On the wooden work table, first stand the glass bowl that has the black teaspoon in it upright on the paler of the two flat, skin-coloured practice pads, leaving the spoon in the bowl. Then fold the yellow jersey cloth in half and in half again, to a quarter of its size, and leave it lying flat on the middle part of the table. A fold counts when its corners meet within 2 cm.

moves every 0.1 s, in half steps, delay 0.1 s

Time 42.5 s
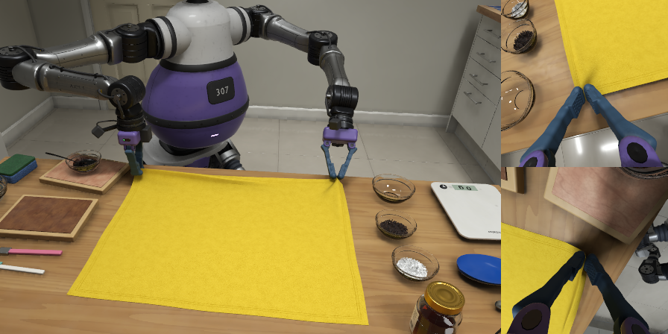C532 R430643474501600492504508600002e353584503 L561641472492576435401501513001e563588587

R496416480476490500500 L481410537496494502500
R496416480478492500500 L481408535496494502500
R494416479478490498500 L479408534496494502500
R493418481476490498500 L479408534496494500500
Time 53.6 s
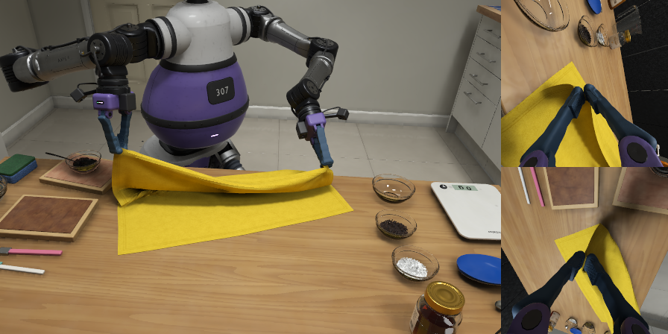C532 R430612448502596472535526590002e360584496 L553631466524553419498416445001e563596588

R492452550492484497500
R492452552492484497500 L500496504
R492456552494482498500 L498494506
R490474549504480500500 L493486513
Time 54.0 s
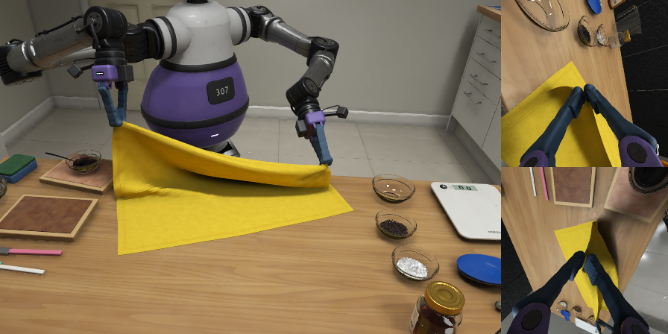C532 R429601459508594466524532592002e354582501 L553630467524553419498417445001e563596588

R490496547516480503500 L490478521
R491520539526480506500 L493484515
R492534529530480506500
R492542525531482509500 L498502500
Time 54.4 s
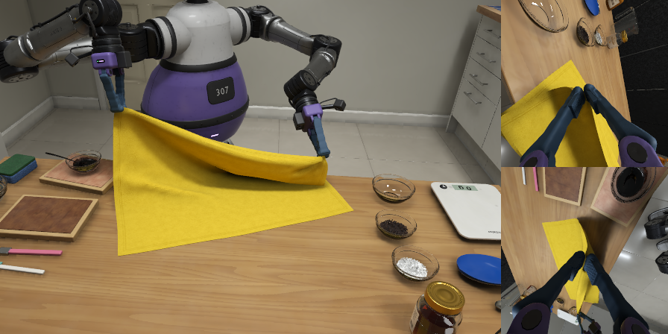C532 R426599470511596476509523597002e351581504 L551627470524553419498416445001e566595590

R492540525531482509500
R494532522526486506500
R497522516518490505500 L500500500
R499510508510494503500
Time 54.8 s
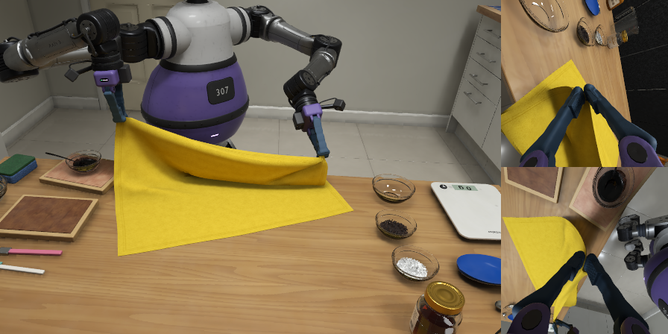C532 R425608475507600499495501600002e352582504 L551627470524553419498417445001e566595590

R500502502
hold
hold
hold
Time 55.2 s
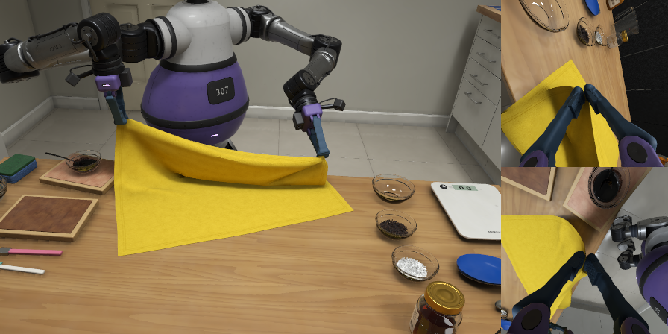C532 R425609476506600504493496600002e352582503 L551627470524553419498417445001e566595590

hold
hold
hold
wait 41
R501504486500504500500
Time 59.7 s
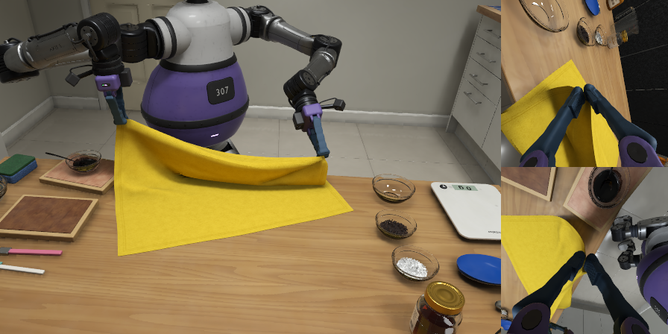C532 R424609476506600504493497600002e352582503 L551627470524553419498417445001e566595590

R503506468500510502500 L502500498
R506510450500516502500 L502502496
R507512438500520502500 L502504496
R507512432498522502500 L504506494
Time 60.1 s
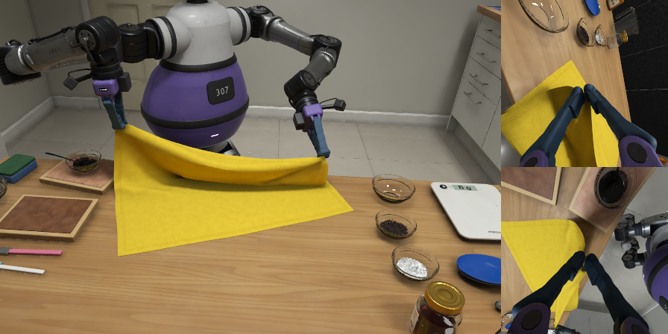C532 R425610469505600504500496600002e355583501 L551627470524553419498417445001e566595590

R507516432498522502500e526502476 L507508492
R509524435498524502500e526502478 L509512489
R509532437498526502500e526506478 L509518487
R511540441498526502500e526508480 L507518489
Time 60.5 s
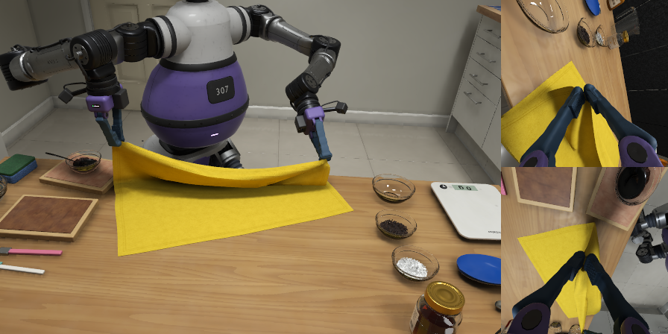C532 R427615453504600503520496598002e363584494 L553629468524553419498417445001e564596589

R512544445498526502500 L502510494
R512546447498526502500 L500502498
R512548447498526502500 L502502498
R512546447498524502500 L505510492
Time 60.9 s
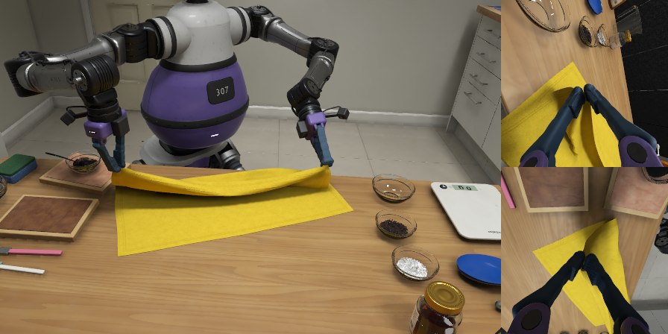C532 R430624442503600502537497593002e368586491 L553631467524553419498417445001e563597588

R512544449498524502500 L509518487
R510542455498520502500 L510524479
R509536459498516502500 L510526473
R511532463498514502500 L510526473
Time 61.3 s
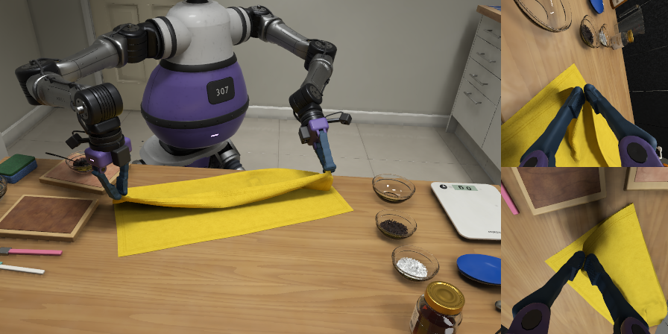C532 R432634431502600501553498585002e376589487 L555635464524553419498417445001e560598586

R511528469498512502500 L510526473
R510526471498510500500 L508522475
R508526471500510500500 L508520477
R508526471500510502500 L508520477
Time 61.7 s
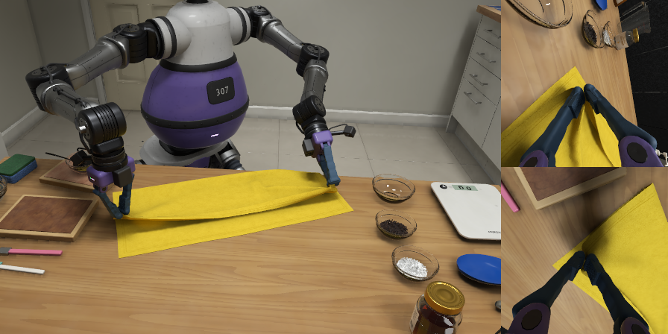C532 R435641422501600500561499579002e385592484 L557641457524553419498417445001e552601580

R508524471498510502500 L508518479
R508520477498508500500 L505514482
R505514484 L503510488
R503508492500502500500 L500504494
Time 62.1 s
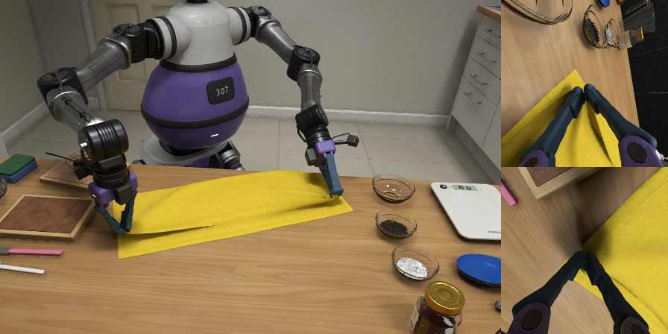C532 R436646417500600500566500575002e390593483 L559644453524553419498417445001e545602577

hold
R500500500 L502500500500498500500
hold
hold
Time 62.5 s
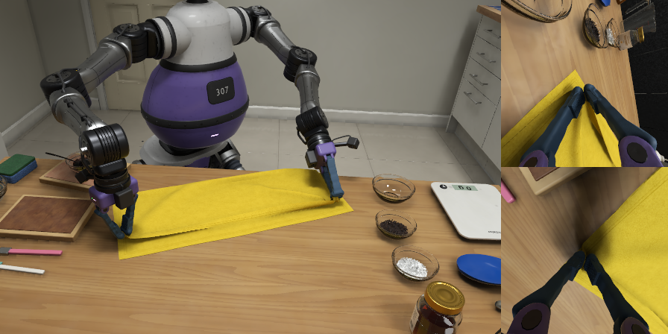C532 R437647416500600500567500575002e391594482 L559645452525553419498417445001e543602576

L500500500
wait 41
R500500500500500500538 L500500500500500500524
hold
hold
hold
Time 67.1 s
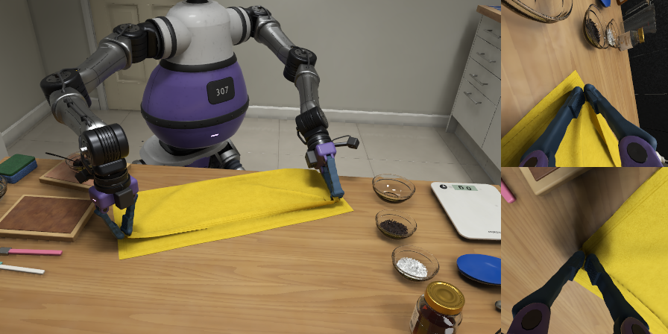C532 R437647416500600500567500575008e391594482 L559645452525553419498417445001e543602576

hold
hold
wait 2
Re500492498
Re498482498
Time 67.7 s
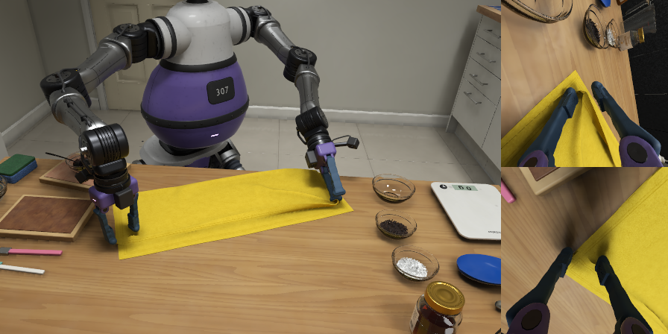C532 R437647416500600500567500575040e391593482 L559645452525553419498417445025e543602576

Re498480498
Re498478498
hold
R500500498e502486498 L500498500
